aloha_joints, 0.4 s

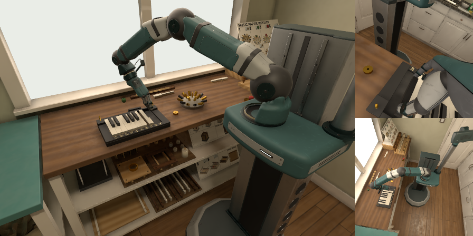R joints 64 60 63 89 -146, 263 -482 98, -30 -14 -94, 1 99 -15, 45, tips 15 6 124, 16 88 125, 6 45 62. Torso joints 648. Base. Camera 584 353 574, -43 -73 -54, -86 50 0
[1.114, 1.042, 1.105, 1.557, -2.555, 0.47, 0.015, 0.006, 0.124, 0.016, 0.088, 0.125, 0.006, 0.045, 0.062, 0.648, 0.000, 0.000, 0.000]

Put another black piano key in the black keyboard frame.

[1.112, 1.067, 1.096, 1.542, -2.562, 0.31, 0.015, 0.016, 0.124, 0.015, 0.080, 0.125, 0.006, 0.045, 0.062, 0.648, 0.000, 0.000, 0.000]
